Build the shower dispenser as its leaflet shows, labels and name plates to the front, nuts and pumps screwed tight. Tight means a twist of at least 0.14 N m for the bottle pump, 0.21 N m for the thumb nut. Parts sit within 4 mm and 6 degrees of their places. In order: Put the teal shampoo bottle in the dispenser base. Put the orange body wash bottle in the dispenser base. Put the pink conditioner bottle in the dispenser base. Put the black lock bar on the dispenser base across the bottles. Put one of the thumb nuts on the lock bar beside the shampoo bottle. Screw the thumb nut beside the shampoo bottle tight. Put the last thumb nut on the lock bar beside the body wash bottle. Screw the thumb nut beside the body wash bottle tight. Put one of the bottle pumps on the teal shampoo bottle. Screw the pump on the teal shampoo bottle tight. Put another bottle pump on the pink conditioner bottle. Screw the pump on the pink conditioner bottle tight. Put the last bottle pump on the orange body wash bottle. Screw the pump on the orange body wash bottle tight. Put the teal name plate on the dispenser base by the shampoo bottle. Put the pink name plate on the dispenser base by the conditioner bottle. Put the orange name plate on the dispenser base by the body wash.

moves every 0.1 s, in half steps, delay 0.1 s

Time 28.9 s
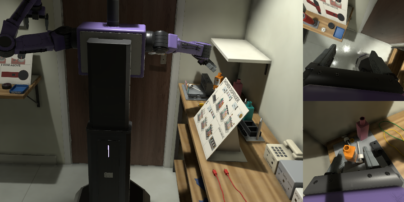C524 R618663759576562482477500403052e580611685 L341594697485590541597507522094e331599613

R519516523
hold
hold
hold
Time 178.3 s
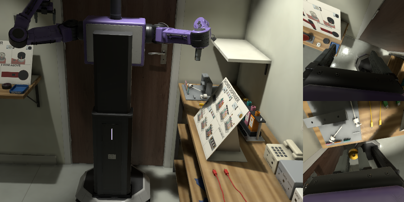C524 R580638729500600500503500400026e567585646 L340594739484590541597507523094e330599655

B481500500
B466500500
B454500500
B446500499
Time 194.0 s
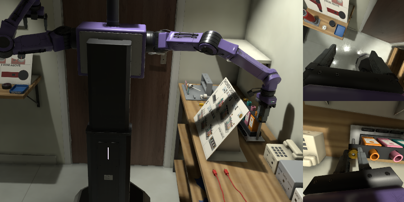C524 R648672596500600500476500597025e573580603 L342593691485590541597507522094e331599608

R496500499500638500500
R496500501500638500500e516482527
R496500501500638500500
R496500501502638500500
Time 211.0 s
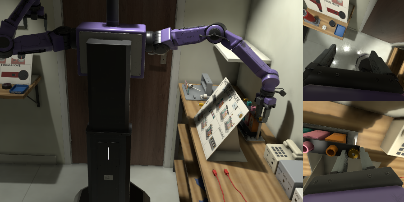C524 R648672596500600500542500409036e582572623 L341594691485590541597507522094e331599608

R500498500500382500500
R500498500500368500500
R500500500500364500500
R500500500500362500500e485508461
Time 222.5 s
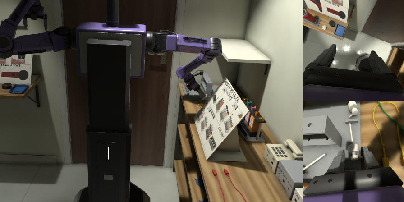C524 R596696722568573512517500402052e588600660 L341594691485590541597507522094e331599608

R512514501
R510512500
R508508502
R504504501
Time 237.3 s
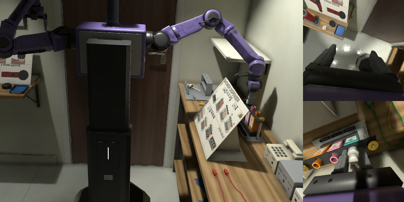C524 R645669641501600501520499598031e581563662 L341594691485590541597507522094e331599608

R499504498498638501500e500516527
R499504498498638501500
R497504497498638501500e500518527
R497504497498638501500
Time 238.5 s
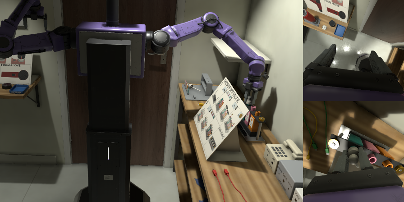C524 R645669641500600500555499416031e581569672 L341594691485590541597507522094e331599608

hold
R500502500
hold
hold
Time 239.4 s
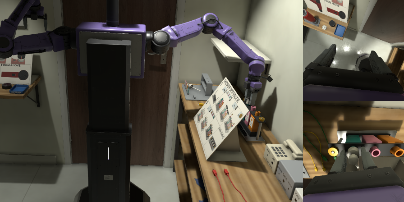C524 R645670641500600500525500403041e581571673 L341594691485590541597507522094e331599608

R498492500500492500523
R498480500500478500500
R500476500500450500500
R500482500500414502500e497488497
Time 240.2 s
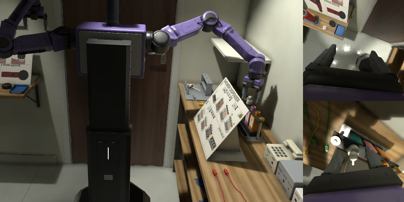C524 R645666641500600499569500428064e580568672 L341594691485590541597507522094e331599608

R500498500502358500500
R500500500500358502500e502490484
R500500500500358500500
R500500500500358500500e500488484
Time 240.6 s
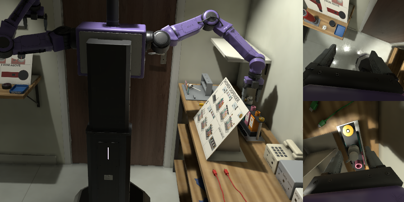C524 R645666641500600500600500509064e580566669 L341594691485590541597507522094e331599608

R500500500500358500500
R500500500500358502500e500490482
R500500500500360502500
R500500500500360502500e501490478
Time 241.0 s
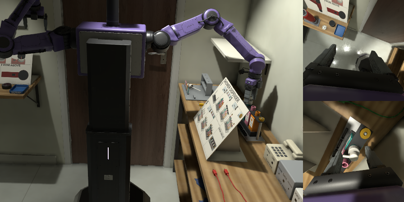C524 R645666641500600500562500578064e581563666 L341594691485590541597507522094e331599608

R500500500500360500500
R500500500500360500500e500488475
R500500500500360500500
R498500500500360502500e500490473
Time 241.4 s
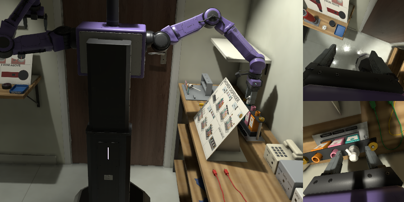C524 R645667641500600499498501600064e581561662 L341594691485590541597507522094e331599608

R500506500500374502480
R500516500500404500500
R500522500500438500500
R500516500500468500500
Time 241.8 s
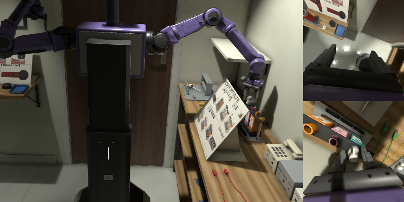C524 R645667641500600499425500567044e581560657 L341594691485590541597507522094e331599608

hold
hold
hold
hold
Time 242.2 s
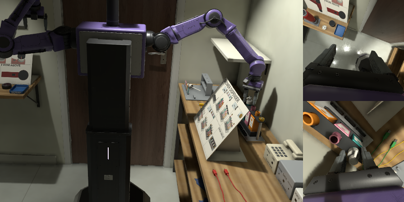C524 R645669641500600499417500556044e582561656 L341594691485590541597507522094e331599608

R500500500500500500460
R500500500500500500460
R500500500500500500469
hold
R500500500500524500500
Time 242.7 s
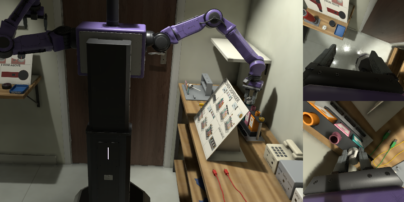C524 R645669641500600499417500556031e582561656 L341594691485590541597507522094e331599608

R500500500500564500500e499506520
R500500500500602500500
R500500500500624500500
R500500500500632500500e499512531
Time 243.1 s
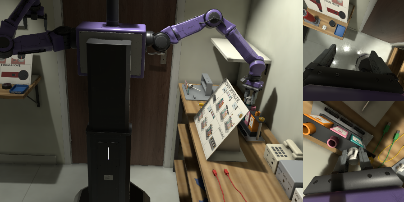C524 R645669641500600500435500576031e582562658 L341594691485590541597507522094e331599608

R500500500498634500500
R500500498498636500500
R500500498498636500500e500512527
R500500498499636498500
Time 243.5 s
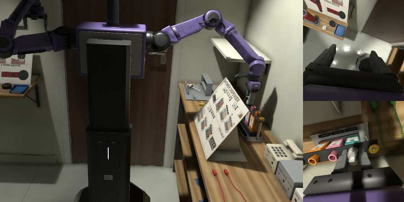C524 R645670641499600500505500600031e582564662 L341594691485590541597507522094e331599608

R500500498499636498500e497512528
R500500498499636498500
R499500498498636500500
R499500498498636500500e499512522
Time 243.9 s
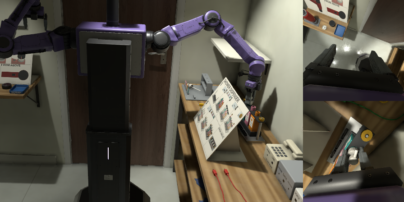C524 R645670641500600500573500568031e582566666 L341594691485590541597507522094e331599608

R499500498498636500500
R499500498498638500500e499514522
R499500498498638500500
R499500498500636500500e500516518
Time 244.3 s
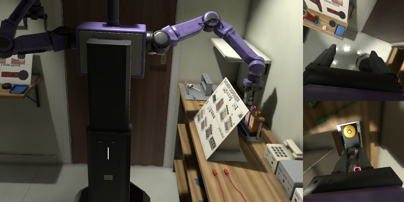C524 R645670641500600500600500497031e581567669 L341594691485590541597507522094e331599608

R500502500500636500500
R500502500498636500500
R500502500498636500500e501512515
R498502500500614500500
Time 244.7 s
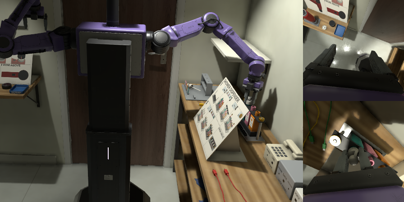C524 R645670641500600500576500435031e581569672 L341594691485590541597507522094e331599608

R499500498500572500500
hold
hold
hold
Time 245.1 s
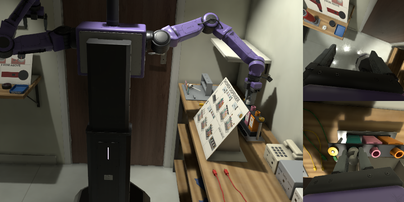C524 R645670641500600500527500404031e581570673 L341594691485590541597507522094e331599608

hold
R500500500498502501514
R500500500498502501509
hold
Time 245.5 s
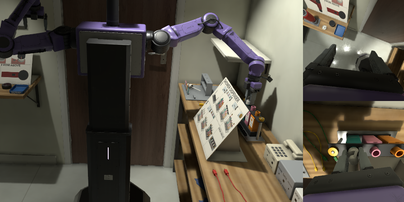C524 R645670641500600500526500403033e581570673 L341594691485590541597507522094e331599608

R500500500500500500500
R500498500500496500524
R500488500500484500500
R500478500500466500500e495490503
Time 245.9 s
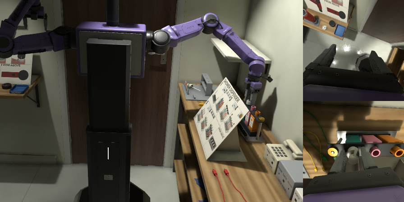C524 R645670641500600499526499403057e581570673 L341594691485590541597507522094e331599608

R500480500500432500500e496488499
R500488500500402500500e497490497
R500496500502380500500e498490491
R500498500502370500500
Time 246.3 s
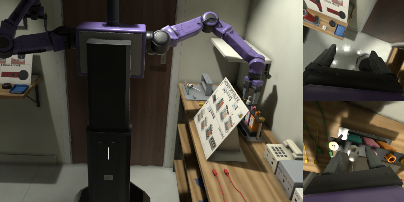C524 R645667641500600499555499416064e580569673 L341594691485590541597507522094e331599608

R500500500500364502500e501490486
R500500500500364502500
R500500500500364500500e501490486
R500500500500364500500
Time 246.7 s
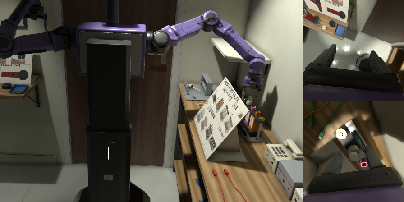C524 R645667641500600499597500476064e581567671 L341594691485590541597507522094e331599608

R498500500500364500500e501490486
R500500500500364502500
R500498500500364502500
R500500500500364502500e501488480
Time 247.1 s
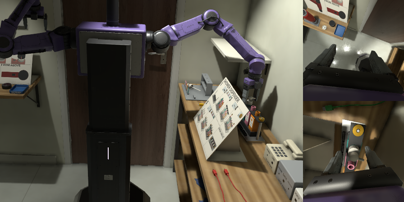C524 R645667641500600499586500550064e581565668 L341594691485590541597507522094e331599608

R500500500502364500500
R500500500502364500500e501490480
R500500500500364500500
R500500500500364500500
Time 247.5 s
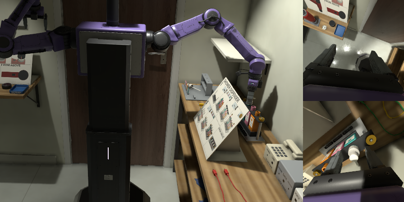C524 R645667641500600500527500596064e581563664 L341594691485590541597507522094e331599608

R500498500500364500500e500490475
R500498500500364502500
R500500500500364500500
R500500500500366500500e499490471
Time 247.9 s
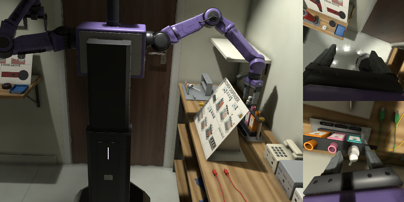C524 R645667641500600500452500588064e581561660 L341594691485590541597507522094e331599608

R500500500500366500500
R500500500500364500500
R500500500500364500500e500492467
R500500500500364500500
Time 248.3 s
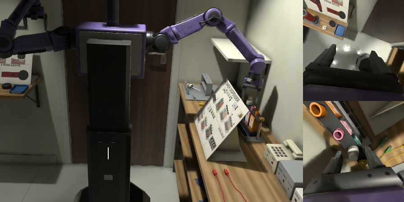C524 R645667641500600500404500529064e581559654 L341594691485590541597507522094e331599608

R500500500500364500500
R500502500500368500480e498498467
R500512500500392500500
R500520500500422500500
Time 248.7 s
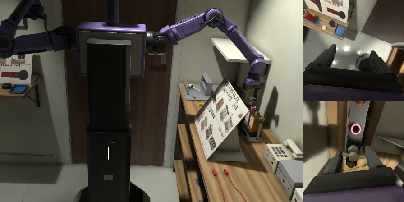C524 R645667641500600500411500454055e581558648 L341594691485590541597507522094e331599608

R500520502500456500500
hold
hold
hold
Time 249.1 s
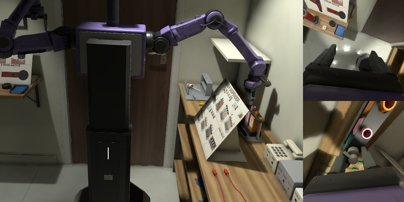C524 R645670641500600500432500427044e581560646 L341594691485590541597507522094e331599608

hold
R500500500500500500460
R500500500500500500460
R500500500500500500469
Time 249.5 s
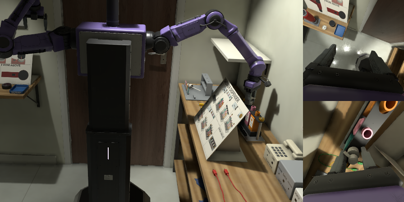C524 R645670641500600500432500427031e582560646 L341594691485590541597507522094e331599608

hold
R500500500500508500500
R500500500500546500500
R500500498500588500500
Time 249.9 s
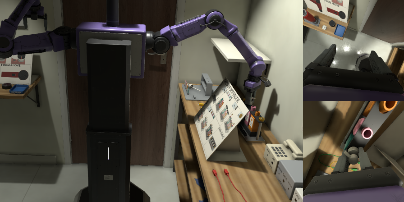C524 R645670641500600500430500428031e582560646 L341594691485590541597507522094e331599608

R500500498498622500500e501502537
R500500500498636500500
R500500500498640500500e501506546
R499500498498642500500
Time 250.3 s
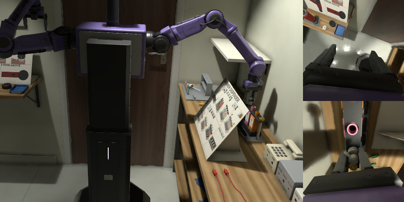C524 R645670641500600500401500486031e582560650 L341594691485590541597507522094e331599608

R499500498498642500500
R499500498500644500500e501510537
R500500498500644500500
R500500498500644500500
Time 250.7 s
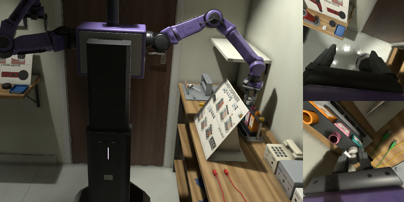C524 R645670641500600500422500562031e582562656 L341594691485590541597507522094e331599608

R500500500498642500500e500512533
R498500500498642500500
R498500500498642500500e500514533
R499500498498642500500
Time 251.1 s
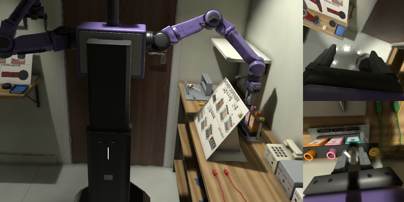C524 R645670641500600500491500600031e582563661 L341594691485590541597507522094e331599608

R499500498500644500500e499516529
R499500498498644500500
R499500498498644500500
R499500498498642501500e501516523
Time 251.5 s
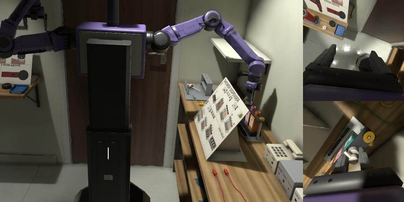C524 R645670641501600500566500575031e582565665 L341594691485590541597507522094e331599608

R499500498500642502500
R499500498500642500500e501516523
R498500500498644500500
R498500500498644500500
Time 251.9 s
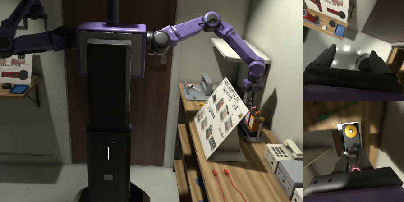C524 R645670641500600500600500504031e582567668 L341593691485590541597507522094e331599608

R498500500498644501500e500514516
R498500500500644500500
R500500500500644500500e500516516
R500500500500636500500
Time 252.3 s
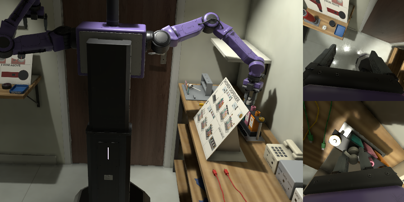C524 R645671641500600500571500430031e581569671 L341594691485590541597507522094e331599608

R500500500500598500500
hold
hold
hold
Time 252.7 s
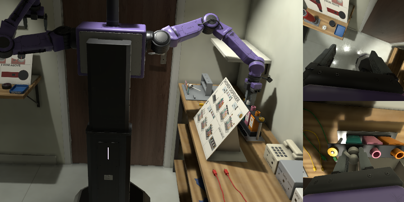C524 R645671641500600500527500404031e581571673 L341594691485590541597507522094e331599608

hold
hold
R498500500498502500514
R498500500498502500509
hold
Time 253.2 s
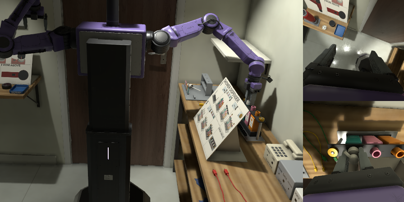C524 R645671641500600500526500403033e581571673 L341594691485590541597507522094e331599608

R500500500500500500500
R500494500500492500524
R500482500500478500500e497494503
R500478500500450502500e495490503
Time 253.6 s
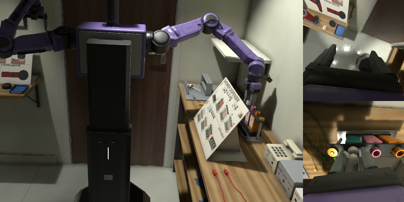C524 R645671641500600499526499403058e581570673 L341594691485590541597507522094e331599608

R500482500500416502500e497488497
R500490500500388502500e500490492
R500496500502374500500e501490488
R500500500502368500500
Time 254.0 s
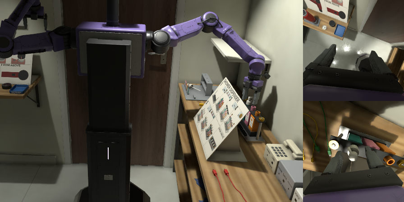C524 R645668641500600499561499421064e581569673 L341594691485590541597507522094e331599608

R500500500502368500500e501490486
R500500500500366500500
R500500500500366500500
R500500500500366502500e502492484
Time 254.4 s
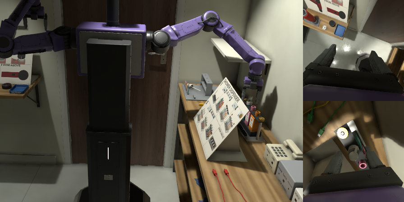C524 R645668641500600500599500484064e581567670 L341594691485590541597507522094e331599608

R500500500500366502500
R500500500500366502500e499490485
R500500500500366500500
R500500500500366500500e500488482
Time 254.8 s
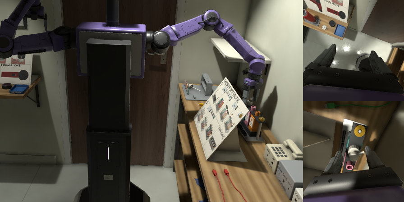C524 R645668641500600499583500556064e581565667 L341594691485590541597507522094e331599608

R500498500500366500500
R500498500500366502500e501490480
R500500500500366502500
R500500500500366500500e500490475
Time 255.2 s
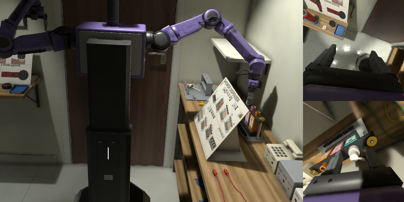C524 R645668641500600499521501598064e581563664 L341594691485590541597507522094e331599608

R500500500502366500500
R500500500500366500500e500490475
R500500500500366500500
R500506500500382500480
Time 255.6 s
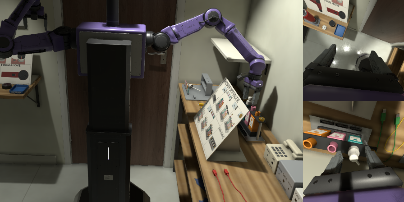C524 R645668641500600500456500590064e581561659 L341594691485590541597507522094e331599608

R498518500500408502500
R500522500500440500500
R500516500e505510497
hold
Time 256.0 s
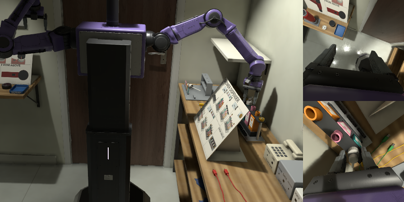C524 R645670641500600500410500543044e582561655 L341594691485590541597507522094e331599608

hold
hold
R500500500500500500500
R500500500500500500460
